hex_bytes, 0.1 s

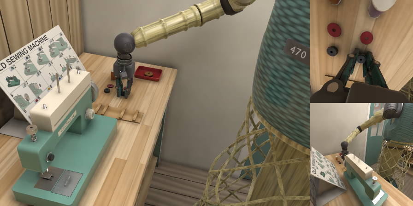R -82 674 1019, 0 100 0, 98 0 -22, 22. Base. Camera 694, 5 58 81, 100 -9 0

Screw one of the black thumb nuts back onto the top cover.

7FC8037BB800800800E4D800800800
